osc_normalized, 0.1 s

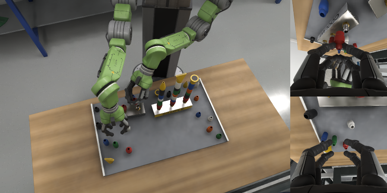R 637 -189 128, 25 7 -97, -29 96 0, 29, tips 18 -22 146, 18 22 147, -18 22 146, -18 -22 146. L 496 -135 130, 54 -35 -77, 54 84 0, 11, tips 18 14 146, 18 -13 147, -18 -5 146, -18 5 146. Base. Camera 902 -55 992, -45 -3 -89, -8 100 1

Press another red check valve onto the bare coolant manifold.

[0.000, 0.000, 0.000, 0.000, 0.000, 0.000, 0.55, 0.000, 0.000, 0.000, 0.000, 0.000, 0.000, 0.000, 0.000, 0.000, 0.000, 0.000, 0.000, 0.000, 0.000, 0.000, 0.000, 0.000, 0.000, 1.00, 0.000, 0.000, 0.000, 0.000, 0.000, 0.000, 0.000, 0.000, 0.000, 0.000, 0.000, 0.000, 0.000, 0.000, 0.000]
